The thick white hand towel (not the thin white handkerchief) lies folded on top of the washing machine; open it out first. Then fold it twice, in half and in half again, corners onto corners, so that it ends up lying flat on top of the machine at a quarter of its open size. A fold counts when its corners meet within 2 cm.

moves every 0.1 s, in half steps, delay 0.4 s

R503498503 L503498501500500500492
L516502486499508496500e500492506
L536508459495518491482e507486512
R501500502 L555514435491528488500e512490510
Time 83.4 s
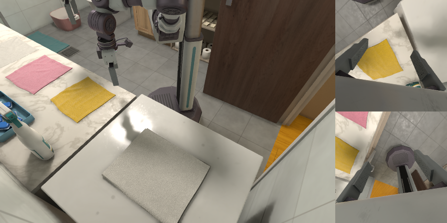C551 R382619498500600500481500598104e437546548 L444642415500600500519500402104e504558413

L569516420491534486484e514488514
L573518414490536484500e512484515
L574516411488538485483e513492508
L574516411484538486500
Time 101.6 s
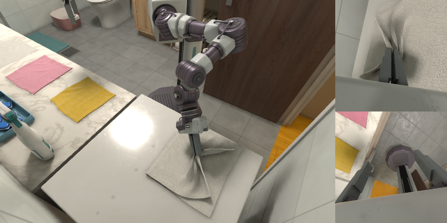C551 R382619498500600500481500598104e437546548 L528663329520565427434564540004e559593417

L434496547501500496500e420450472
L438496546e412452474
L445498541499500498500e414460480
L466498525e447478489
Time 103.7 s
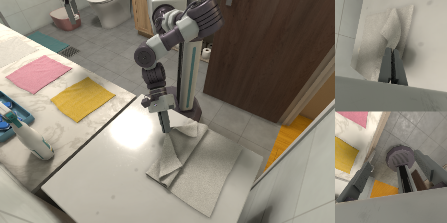C551 R382619498500600500481500598104e437546548 L501656347523564427437567539004e530573408

L435516545502502499500e374476516
L437518544e376484521
L438520541e394498519
L441520538
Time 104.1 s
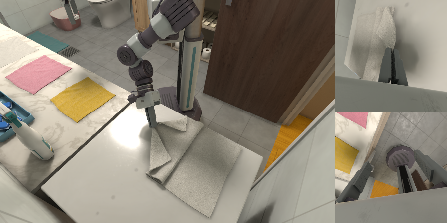C551 R382619498500600500481500598104e437546548 L486659356522564426437567539004e509568406

L445518535502500499500
L445518537
L443518537502500499500
L445518537e436518517
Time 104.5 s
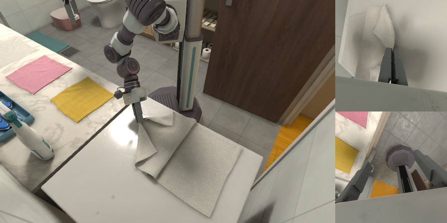C551 R382619498500600500481500598104e437546548 L472664364522564427438567540004e483564410

L448516534502500499500e447520513
L470510522e469514507
Le490506502
hold
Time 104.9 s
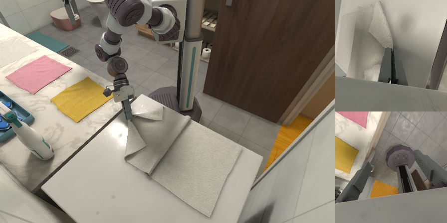C551 R382619498500600500481500598104e437546548 L460668372523565427438567541004e466567414

hold
hold
hold
hold
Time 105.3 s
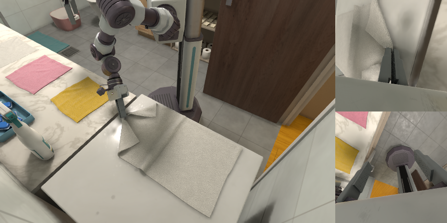C551 R382619498500600500481500598104e437546548 L454670375523565428438567541004e459570416

L492498507503500501500
L483498512
L478496514503498503500
L479498514503498503500
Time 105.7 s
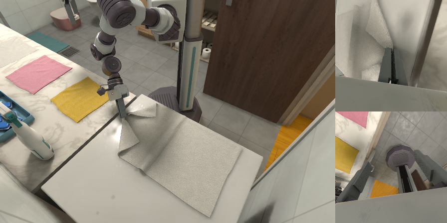C551 R382619498500600500481500598104e437546548 L454670375523565428438567541004e459570416

L486498509
hold
hold
hold
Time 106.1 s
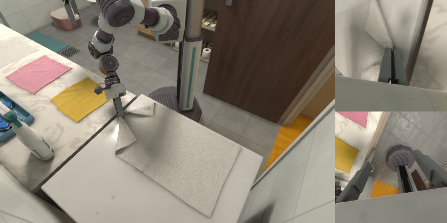C551 R382619498500600500481500598104e437546548 L450670377523567430437565542004e458569417

hold
hold
L504498501
hold
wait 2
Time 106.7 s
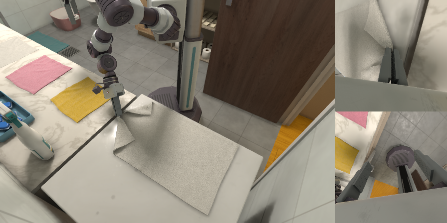C551 R382619498500600500481500598104e437546548 L449670377522568430437565542004e458569418

hold
L501494504500500500507
L500490506503500501521
L498480513505500502500
L499470520510502505517
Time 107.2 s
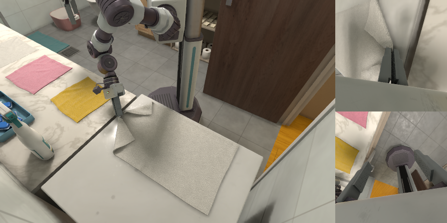C551 R382619498500600500481500598104e437546548 L449670377522568430437565543004e458569418

L507456525523510511500
L517448530533520516504
L532458524537528514500e683474470
L544476516536534510500e674488486
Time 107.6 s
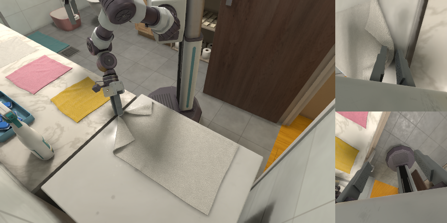C551 R382619498500600500481500598104e437546548 L449668379521570432436563545025e460567418

L548484510532538507500e667510493
L553486511534542505503e658522502
L564486511540550500500e646528515
L572482512544556497503
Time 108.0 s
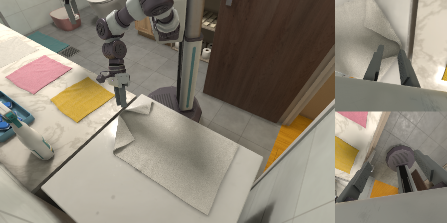C551 R383619498500600500481500598104e437546548 L454659384504586449440543568033e490559413

L572482512542556493500
L558484509533544492500
L529490504517524494500
hold
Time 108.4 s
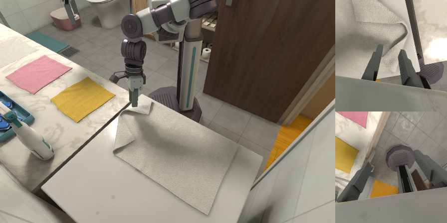C551 R382619498500600500481500598104e437546548 L466657386489597477467518593038e526562414

hold
hold
L486514478489498498500
L468532452480498497500
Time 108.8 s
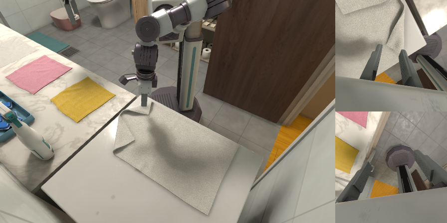C551 R382619498500600500481500598104e437546548 L475654387489599499493500600039e535564418

L461548444476500498500
L465558451476500498500
L478556474481500500500
L492546503487500500500
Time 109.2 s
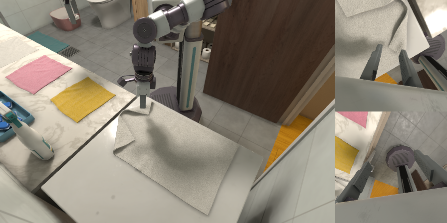C551 R383618499500600500481500598104e437546548 L473656384490599494493505600039e533564416

L500526530491500499500
L502508548
L501498555496500499500
L501498555495500498500
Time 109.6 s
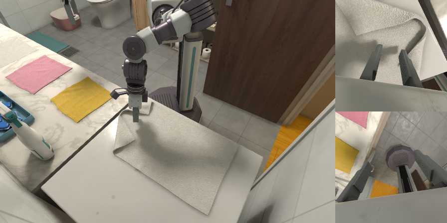C551 R382619498500600500481500598104e437546548 L467669375492598480493519598039e525570409

L501498555495498498500
L501496555495496498500
L499496556496496495500
L498496554495496493500
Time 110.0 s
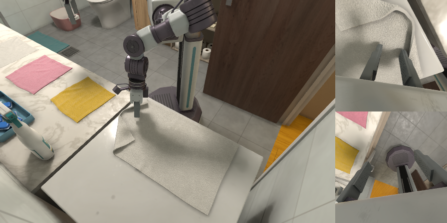C551 R382619499500600500481500598104e437546548 L467671385492597476493523597039e524570408

L499492545496494495500
L499490532499494498500e464470517
L503490526501492497500e438418563
L503484526501490497500e398378611
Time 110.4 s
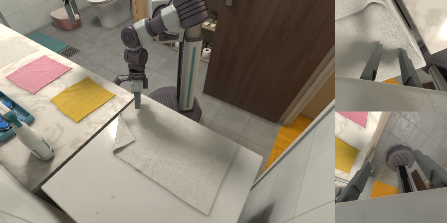C551 R382619498500600500481500598104e437546548 L466670397496596472491527596039e519567408

L495454517506474504500e451406601
L492428501512452510500e539462550
L499438473512434515500e576516485
L504462447507422514500e559548447
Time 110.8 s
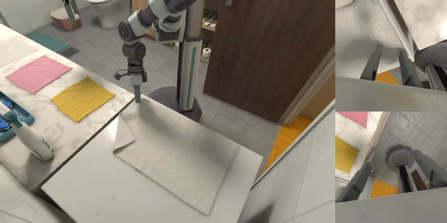C551 R383619498500600501481499598104e437546548 L467669403501596471487529595039e508557415

L504484435502414512500e534566430
L501492434498410511500e513564436
L502494435493410509500e491542457
L505492437492410507500e474520475
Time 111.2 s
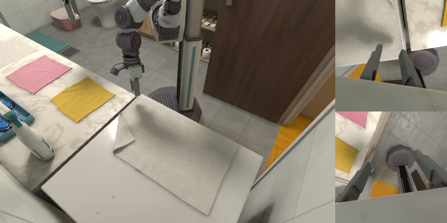C551 R383619499500600500481500598104e437546548 L466657401503597478450521584039e509546427

L506494434492410507500
L508494433489412506500e455508487
L507496436489418504500e450506491
L505494443488428502500
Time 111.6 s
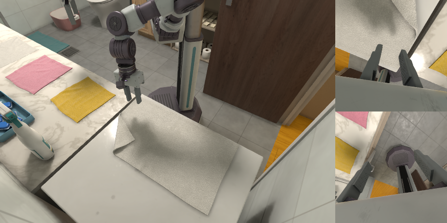C551 R382619498500600500481500598104e437546548 L466656386509598480408515535039e513557415

L503494467492456501500
L503496490496484501500
hold
hold
